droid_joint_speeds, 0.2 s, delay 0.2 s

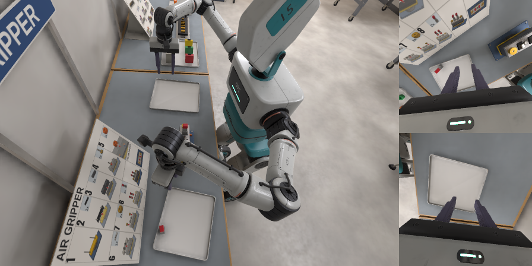R joints 134 52 -115 104 -63 94 -33, 419 -266 1030, 0 0 -100, 99 -17 0, 58. L joints 118 52 -100 88 107 -103 3, 477 309 1027, 0 -1 -100, -56 -83 1, 37. Torso joints 295. Base. Camera 499 542 1676, -21 -52 -83, -97 22 10

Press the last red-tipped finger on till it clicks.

[-0.01, 0.00, 0.00, 0.00, 0.00, 0.00, 0.00, 0.55, -0.17, 0.01, -0.22, -0.70, -0.14, 0.17, 0.32, 0.71, 0.002, 0.000, 0.000, 0.00]
